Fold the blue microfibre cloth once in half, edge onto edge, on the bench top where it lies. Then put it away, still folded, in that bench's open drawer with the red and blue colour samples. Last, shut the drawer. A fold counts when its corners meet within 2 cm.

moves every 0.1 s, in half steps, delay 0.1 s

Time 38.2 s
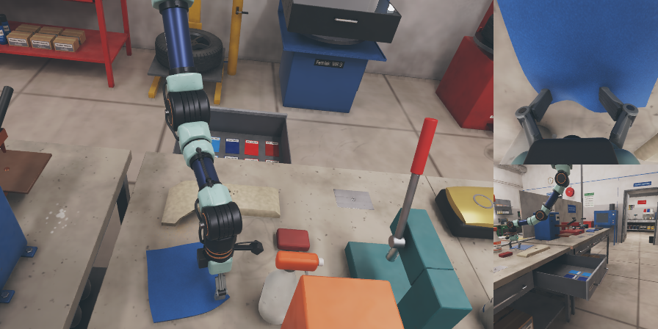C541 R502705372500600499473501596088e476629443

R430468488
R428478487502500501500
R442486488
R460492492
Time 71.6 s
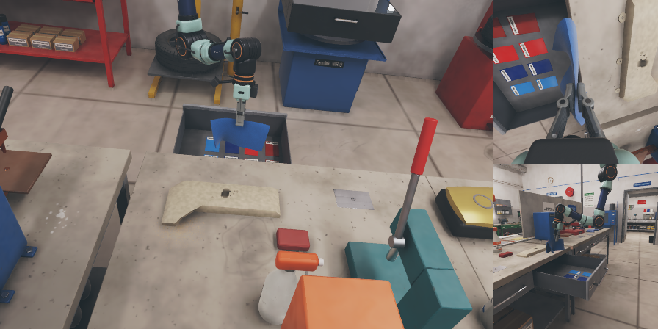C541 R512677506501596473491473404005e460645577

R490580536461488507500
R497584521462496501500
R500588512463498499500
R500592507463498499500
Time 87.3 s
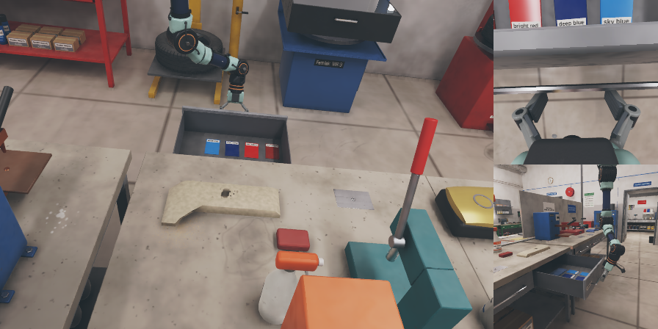C541 R510740593499593463400500501094e453645585

R499500413
R497500400
R496500397
R498500398
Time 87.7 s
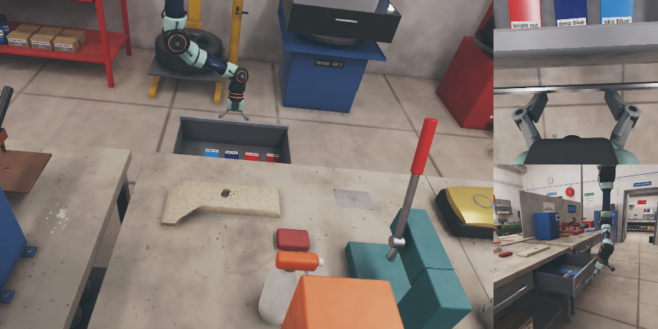C541 R510740574499593464400500501095e447645584

R498498398
R498498398
R498498398
R497498396
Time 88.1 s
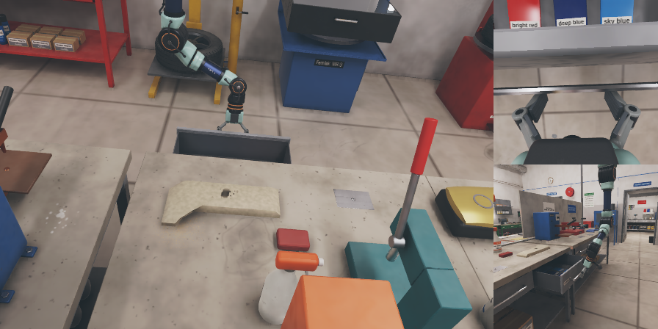C541 R510741553499593464400500501095e448645586

R498496398
R498496398
R499496397
R500496400
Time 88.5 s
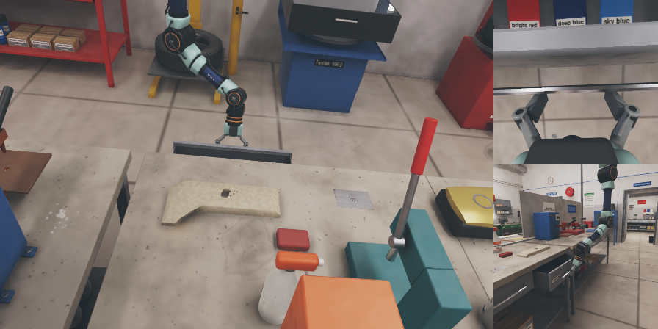C541 R510741530499593464400500501094e455645583

R500496407
R499496420
R500496437
R500496449
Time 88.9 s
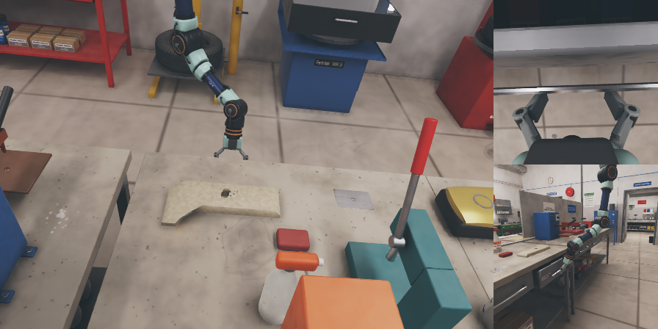C541 R509741513500593463400500501094e461644577

R499498462
R501498475
R500498488
hold
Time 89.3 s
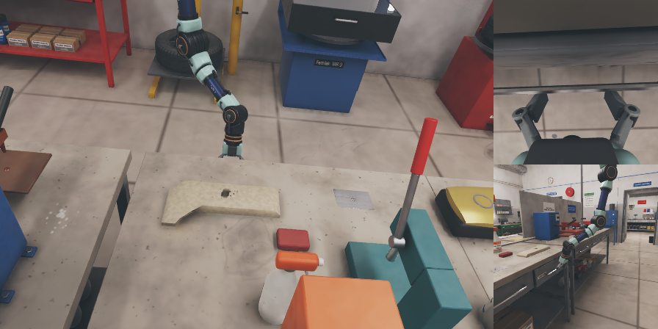C541 R509740505499593463400500501094e465643571

hold
hold
R500498493
R500498488
R502498485
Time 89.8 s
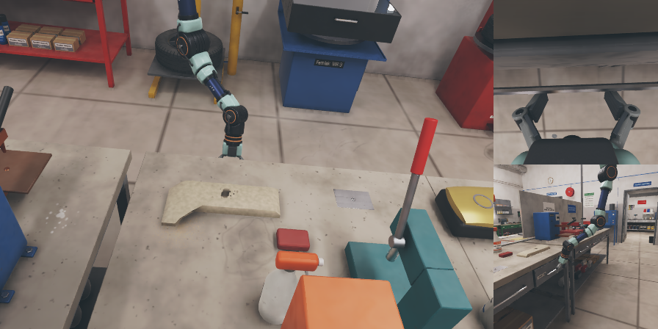C541 R509740504499593463400500501094e466643571

R501498487
R501498487
R499498486500500500500
R500498488
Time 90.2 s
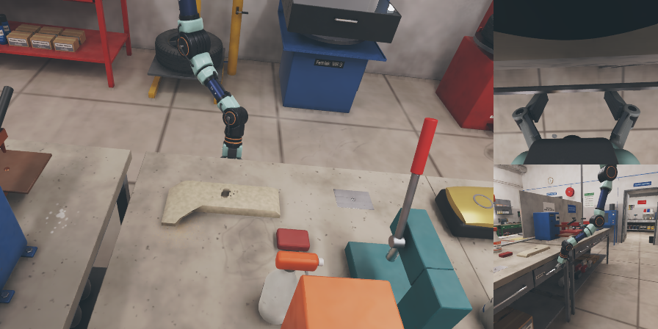C541 R509740501499593462400500501094e467643569

R499500490
R499500486
R499500497
hold
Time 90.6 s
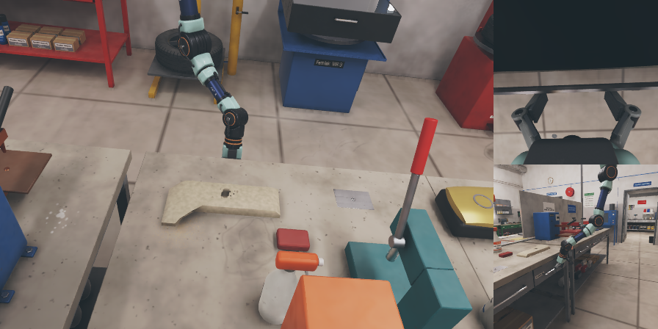C541 R509740501499593463400500501095e467642568

hold
hold
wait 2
R500494519
R502488543
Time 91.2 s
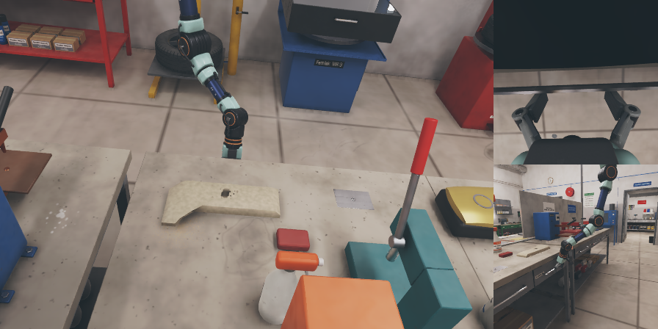C541 R509740501499593462400500501094e466643570

R501478564
R502464567
R500452563
R499446556
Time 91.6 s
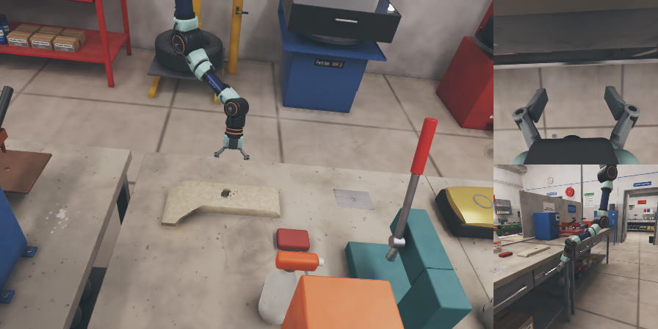C541 R510735512500593462400500501094e459645579

R501450545
R501458533
R500472523
R500482516
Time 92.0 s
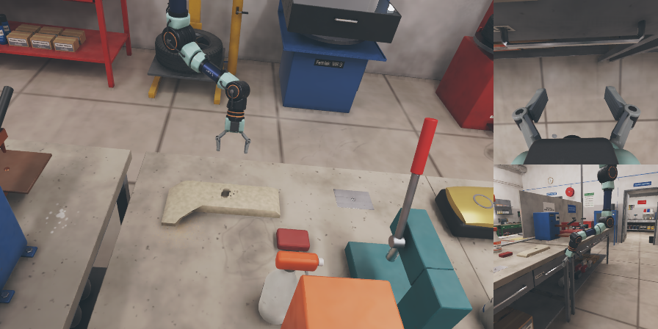C541 R510723522500593462400500501094e450645586

R499492509
hold
hold
hold
